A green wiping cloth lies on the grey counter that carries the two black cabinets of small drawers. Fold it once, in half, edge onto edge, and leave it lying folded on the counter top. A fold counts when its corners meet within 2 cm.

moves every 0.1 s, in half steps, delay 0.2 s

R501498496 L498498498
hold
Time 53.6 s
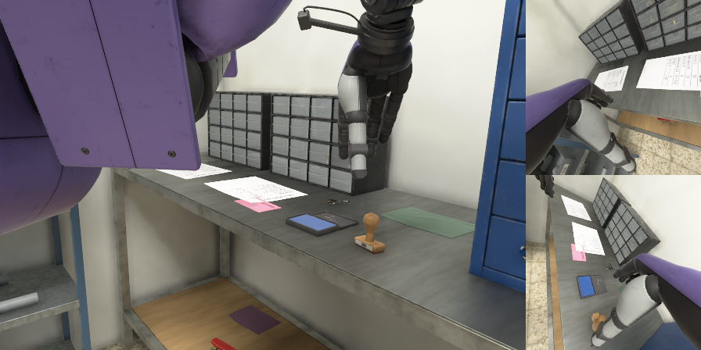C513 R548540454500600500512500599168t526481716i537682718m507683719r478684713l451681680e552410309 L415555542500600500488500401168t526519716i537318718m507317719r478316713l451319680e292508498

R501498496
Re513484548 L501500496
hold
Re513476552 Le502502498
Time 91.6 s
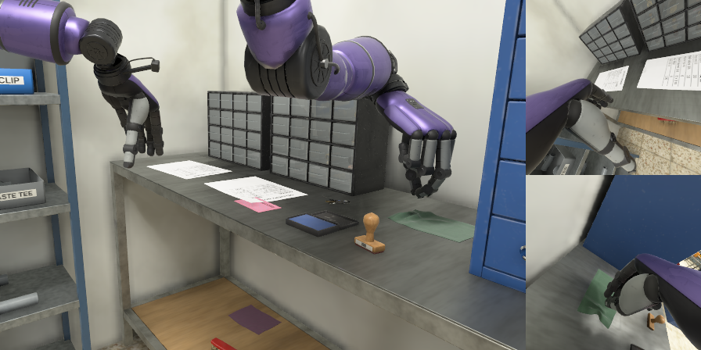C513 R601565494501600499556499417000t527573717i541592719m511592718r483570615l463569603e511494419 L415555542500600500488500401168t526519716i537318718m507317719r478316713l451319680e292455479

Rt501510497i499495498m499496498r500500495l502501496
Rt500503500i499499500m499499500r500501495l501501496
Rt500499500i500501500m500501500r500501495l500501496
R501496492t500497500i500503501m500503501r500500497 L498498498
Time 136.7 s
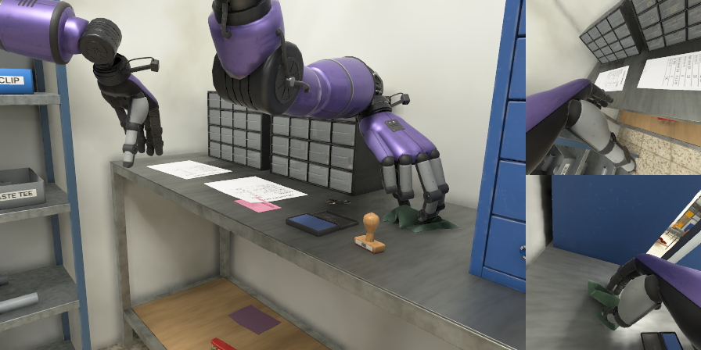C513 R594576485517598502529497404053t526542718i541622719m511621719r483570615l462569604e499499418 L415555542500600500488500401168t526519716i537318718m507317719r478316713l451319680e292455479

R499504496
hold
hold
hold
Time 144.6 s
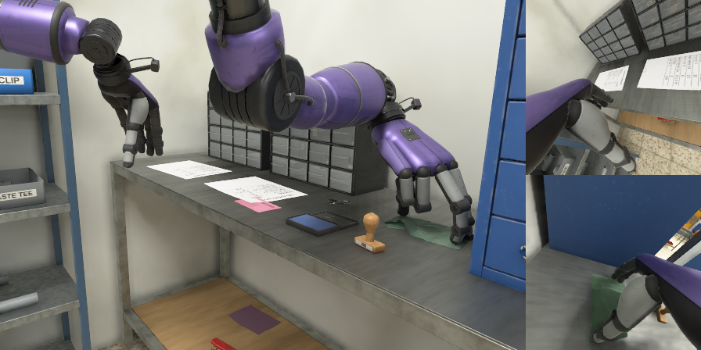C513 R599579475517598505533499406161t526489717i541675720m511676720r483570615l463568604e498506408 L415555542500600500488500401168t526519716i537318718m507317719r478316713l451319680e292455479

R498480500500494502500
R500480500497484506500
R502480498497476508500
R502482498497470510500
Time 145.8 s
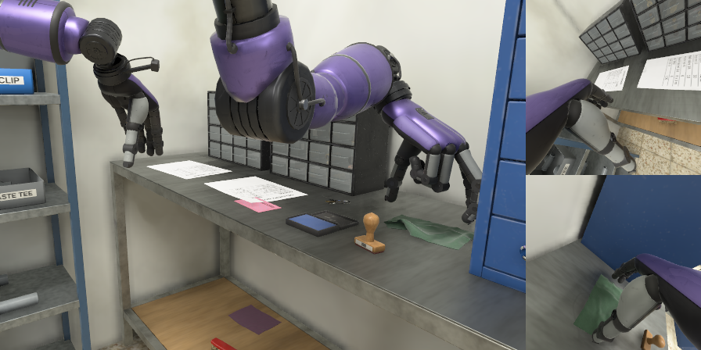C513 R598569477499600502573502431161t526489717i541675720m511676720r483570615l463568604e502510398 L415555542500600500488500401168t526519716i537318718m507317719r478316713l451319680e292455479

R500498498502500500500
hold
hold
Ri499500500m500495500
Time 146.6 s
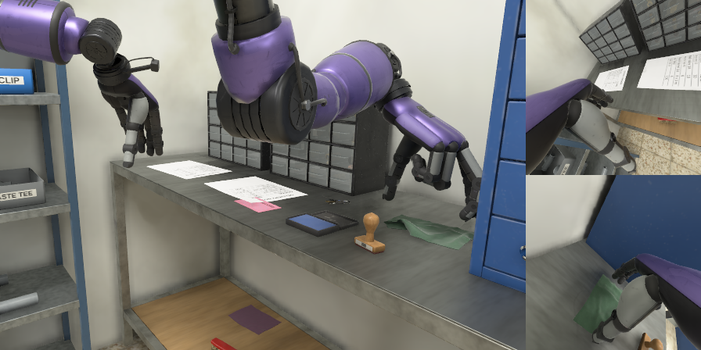C513 R598569477498600502575502434149t526487717i537678719m509646715r483570615l463568604e502510397 L415555542500600500488500401168t526519716i537318718m507317719r478316713l451319680e292455479

Rm503480451
hold
Rm500500495
hold
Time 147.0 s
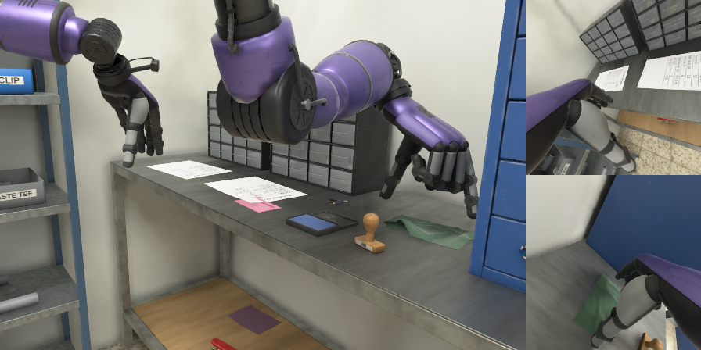C513 R598569477498600502575502434121t526481716i526682717m511576632r483570615l463568604e502510397 L415555542500600500488500401168t526519716i537318718m507317719r478316713l451319680e292455479

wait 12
R496498497500496500500t500510501i500488502
R494498499500490500500t500517501i500481502
R492498501500484500500t500515501i500483501
R492500503500478500500t500512500i500487500
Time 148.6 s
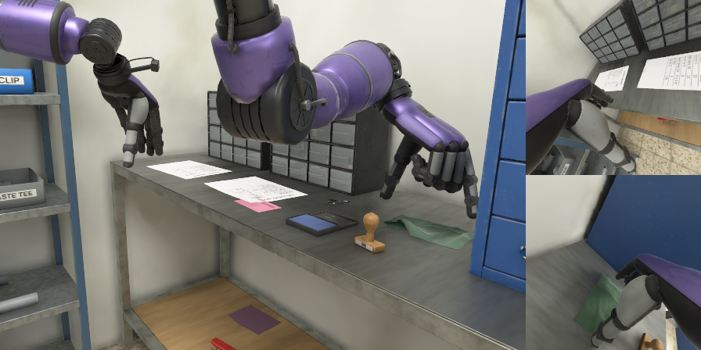C513 R598569477498600502576502435110t526488717i526673719m511576630r483570615l463568604e502510396 L415555542500600500488500401168t526519716i537318718m507317719r478316713l451319680e292455479

R490500503500478500500t500514500i500487500
R490502503502478500500t500513500i500487500
R490500501502478500500t500513500i500487500e510502487
R490502501502478500500t500511500i500487500
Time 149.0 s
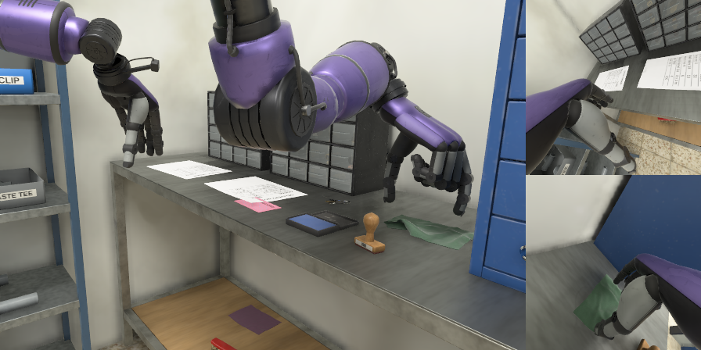C513 R596569479498600501585502448081t526508718i526653719m511576630r483570615l463568604e502513390 L415555542500600500488500401168t526519716i537318718m507317719r478316713l451319680e292455479

R492502503502478500500t500510500i500488500
R490506503502478500500t500510500i500495500
R492504503502478500500t500499500
R492504501502478500500t500504500i500493500m500500498r499501499l500500499e525500481
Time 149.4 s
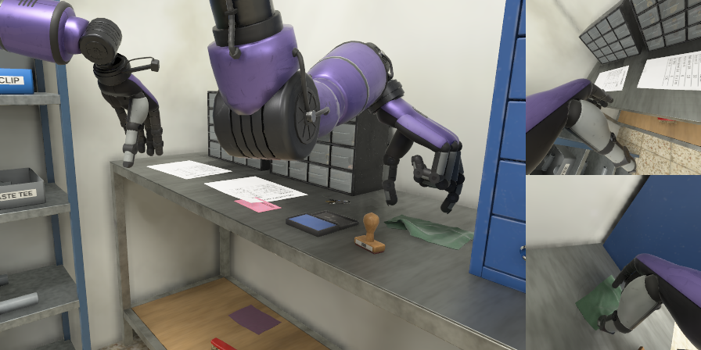C513 R594570480498600500593502463058t526522718i526636719m511576630r483570615l463568604e503515383 L415555542500600500488500401168t526519716i537318718m507317719r478316713l451319680e292455479

R494504499502478500500t500502500i500498500m500499500r499500501l500500501e531498480
R494508497502478500500t500505500m500500501r500500501
R494508501502478502500t500502500i500499500m500500501l501500501
R494506501502478500500t500508499i500491499m500500496r500501496l501501497
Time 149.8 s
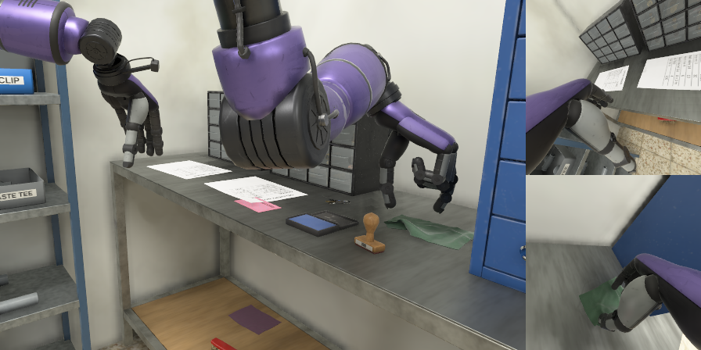C513 R593571480499600500598501480052t526526718i527633719m511576629r482570615l462568604e506516374 L415555542500600500488500401168t526519716i537318718m507317719r478316713l451319680e292455479

R494506499502478500500t500502500i500501500m501500500r499500500l501500500
R494510497502476500500m500500501r500500501
R498508498504478501500
R498508498502478500500i500501500
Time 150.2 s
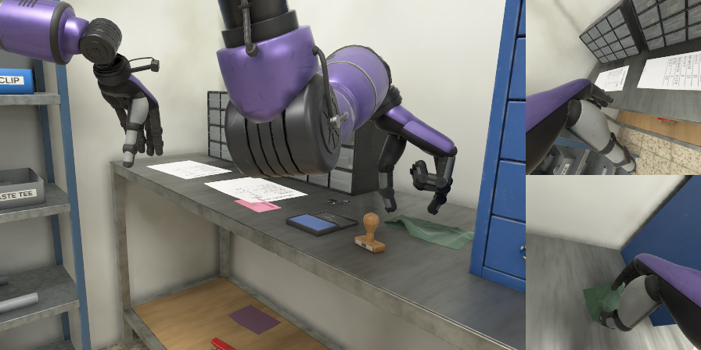C513 R591573481499600499600501494045t526531717i527629719m511576628r482571614l463569603e508517369 L415555542500600500488500401168t526519716i537318718m507317719r478316713l451319680e292455479

R498508498502478500500
R496510497502480500500
R498508498504486501500
R501506496504490501500
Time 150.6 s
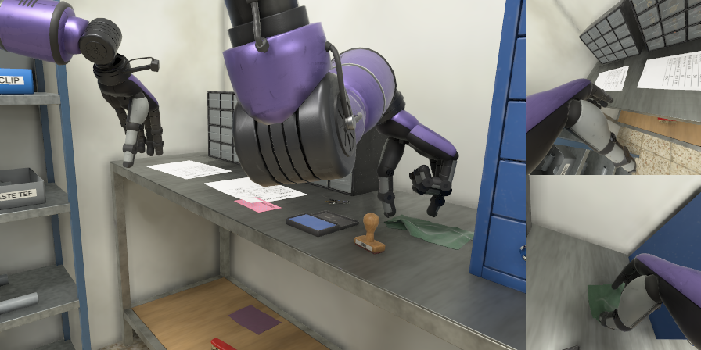C513 R591575481499600498599501512050t526529718i526634719m511576630r483570616l463568605e511517362 L415555542500600500488500401168t526519716i537318718m507317719r478316713l451319680e292455479

R501504496
R499504496
R498504498
hold
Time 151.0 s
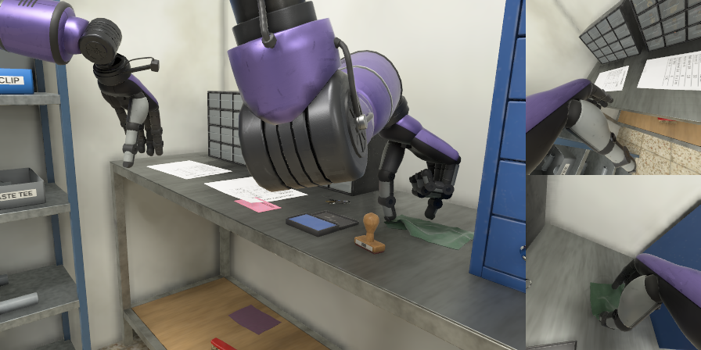C513 R591577481499600500598501521050t526529718i526634719m511576630r483570616l463568605e512517357 L415555542500600500488500401168t526519716i537318718m507317719r478316713l451319680e292455479

R500500498
hold
hold
R502502498
R506506499
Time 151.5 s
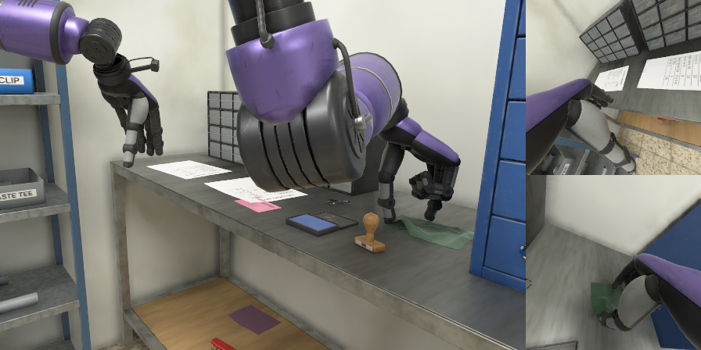C513 R591577481499600500598501520050t526529718i526634719m511576630r483570616l463568605e512517357 L415555542500600500488500401168t526519716i537318718m507317719r478316713l451319680e292455479

R508508499
R504508499
R500506498500502500500
R498504498
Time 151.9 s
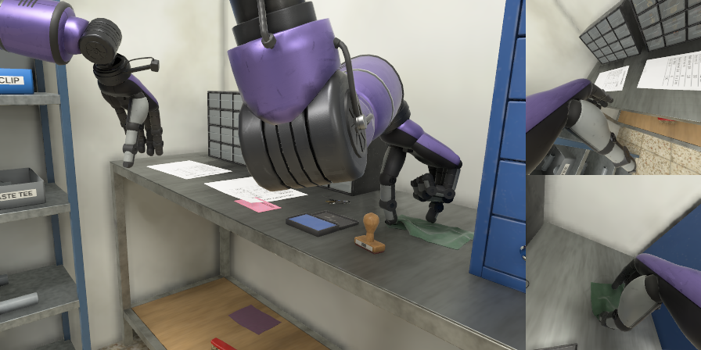C513 R592579482498600500598502520050t526529718i526634719m511576630r483570616l463568605e512517358 L415555542500600500488500401168t526519716i537318718m507317719r478316713l451319680e292455479

R498504498500500500500
R499506496
R499506496
hold
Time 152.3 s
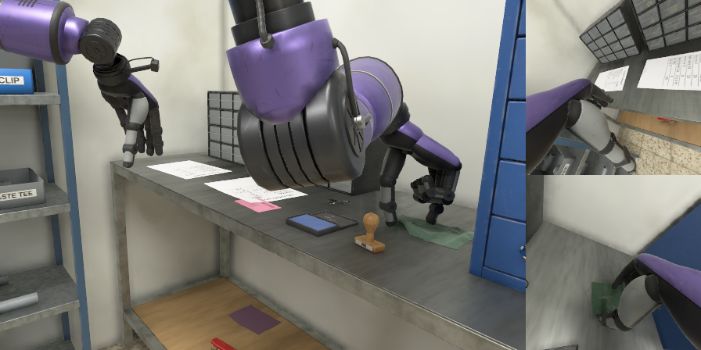C513 R592580482499600500598501520049t526529718i526634719m511576630r483570616l463568605e512517358 L415555542500600500488500401168t526519716i537318718m507317719r478316713l451319680e292455479

hold
R498508498
Rt500498500i500503501
R495508495
R493508495t500496500i500506501
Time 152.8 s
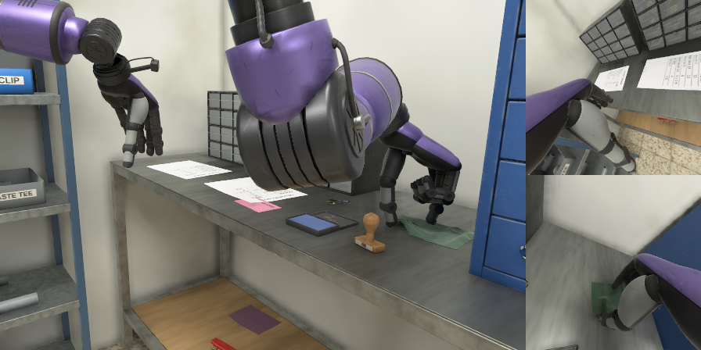C513 R592580482499600500598501520049t526529718i526634719m511576630r483570616l463568605e512517358 L414555542500600500488500401168t526519716i537318718m507317719r478316713l451319680e292455479

Ri500506500
R494510497t500496500i500508500
R494508497499502504500i500508500
R493508495t500496500i500509500
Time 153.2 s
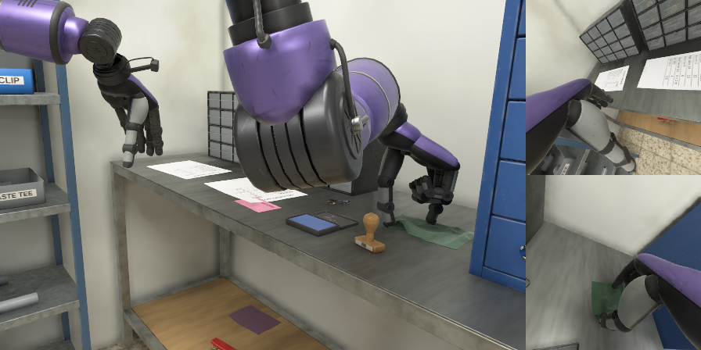C513 R591580482500600500598500520056t526525718i526638719m511576630r483570616l463568605e511518358 L414555542500600500488500401168t526519716i537318718m507317719r478316713l451319680e292455479

R493508495t500496500i500507500
R493508495t500494500i500508500
R495508495498502502500t500495500
R495508495t500493500i500507500
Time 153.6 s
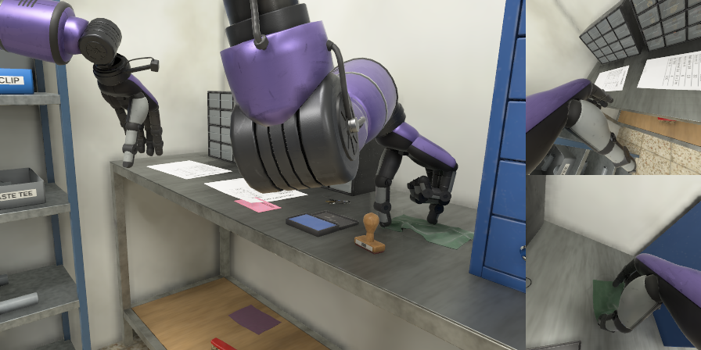C513 R590580482500600500598500519063t526521718i526645719m511576630r483570616l463568605e510518358 L414555542500600500488500401168t526519716i537318718m507317719r478316713l451319680e292455479

R492508497
R492508497t500493500i499505500
R493508495i500504500
R493510495t500493500i500505500
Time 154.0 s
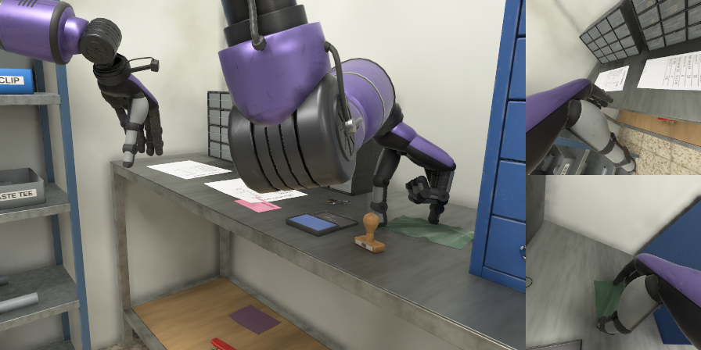C513 R589580481500600500598500518074t526514718i526652719m511576630r483570616l463568605e509518358 L414555542500600500488500401168t526519716i537318718m507317719r478316713l451319680e292455479

R493510495
R492510497t501493500i500506500
R492510497
R490510497t501493499i501506499
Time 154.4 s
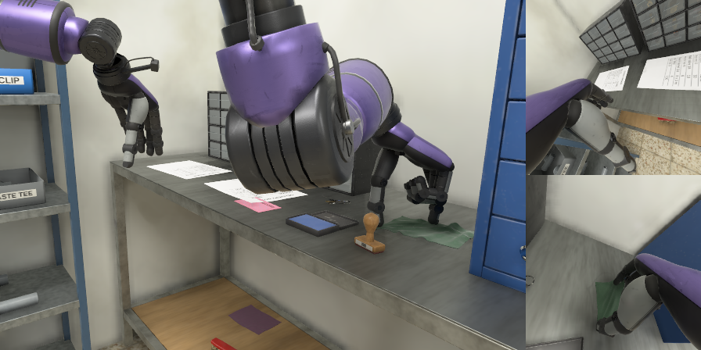C513 R588580481500600500598500518079t526510718i526655719m511576630r483570616l463568605e509518358 L414555542500600500488500401168t526519716i537318718m507317719r478316713l451319680e292455479

R491508495500502502500
R493508495
Rt500499500
R498506498t500504501i500500501
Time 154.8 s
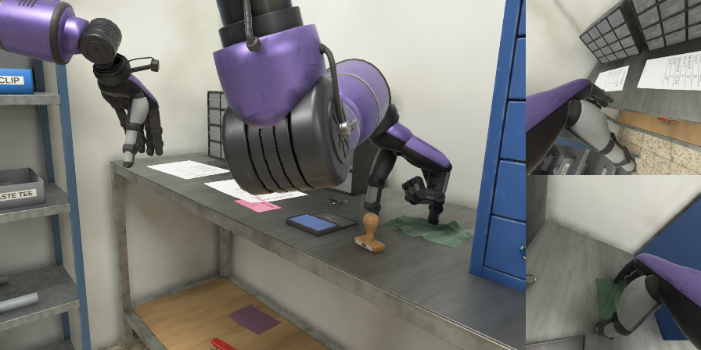C513 R587581481500600500599500517089t527503717i527660719m511576630r483570616l463568605e507519357 L415555542500600500488500401168t526519716i537318718m507317719r478316713l451319680e292455479

Rt500505501i500498501
Ri500497501
R500498498500500500500t500502500i500499500
R501500496500500502500t500504500i500495500m500500499r500500499l500500499
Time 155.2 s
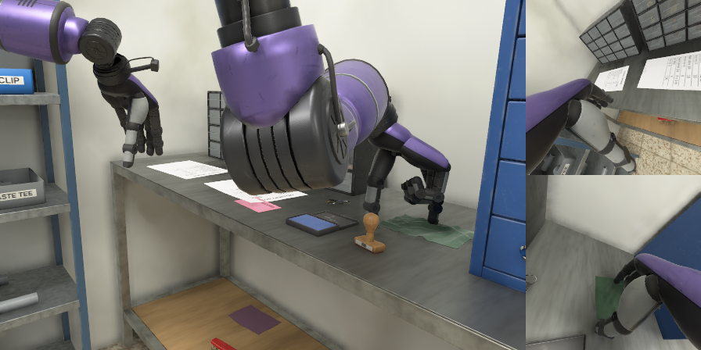C513 R587580481500600500599500517086t527506718i526660719m511576630r483570616l463568605e507519358 L414555542500600500488500401168t526519716i537318718m507317719r478316713l451319680e292455479

R499496496t500508501i501492501m500500494r500500495l501500495
R499488496t499499500i500499500m500500501r499500500l501500500
R498484498500502502500t500506500i500493500r500500502l500500502
R500484498500510502500t499509500i499490500
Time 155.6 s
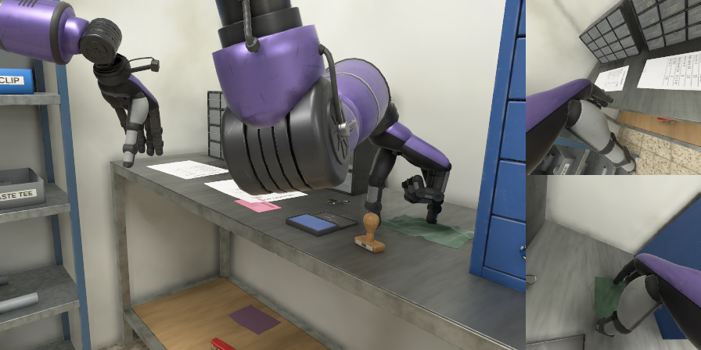C513 R587580481499600500599501517077t527511718i527654720m511576626r483570613l463568602e507519358 L415555542500600500488500401168t526519716i537318718m507317719r478316713l451319680e292455479

R502484498500520502500t500511500i500488500
R505482497498530500500t500510500i500489500e498492570
R507480495498534500500t500508500i500495500e519484569
R511482493498534500500t500502500i500496500e523482568
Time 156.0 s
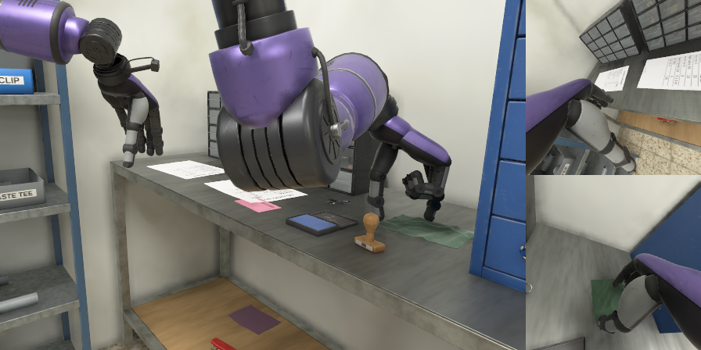C513 R587576481499600501600501503061t527521718i526641720m511576630r483570616l463568605e506519363 L415555542500600500488500401168t526519716i537318718m507317719r478316713l451319680e292455479

R518484490498534500500t500502500e513482577
R518488488498534502500i500496500m500500499r500500499l501500499e502484583
R518490490498534502500t500505499i500493499m500500496r500501496l501501497e500482585
R518492490498536502500t500501500i500500499m500501500r499500500l501500500e502478585
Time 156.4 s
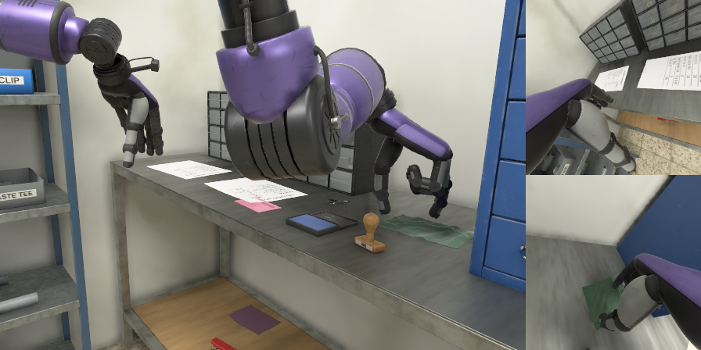C513 R590573479499600501598501480055t527525718i526637720m511576630r483570616l463568605e507517369 L415555542500600500488500401168t526519716i537318718m507317719r478316713l451319680e292455479

R518496488496536499500i500503500m500500501r500500501l500500501
R520498487496534499500m500500502
R520500489498534500500
R519502491498534500500
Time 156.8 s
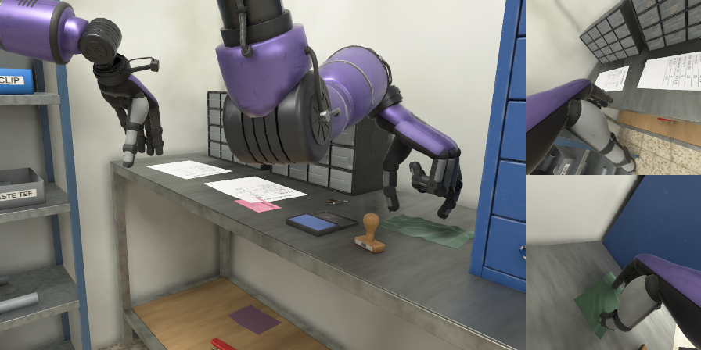C513 R594572477499600501589502455053t526527718i526637719m511576629r483570615l463569604e506515380 L415555542500600500488500401168t526519716i537318718m507317719r478316713l451319680e292455479

R516506490496532499500
R511508491498528500500
R507506493498522500500
R503504496498516498500
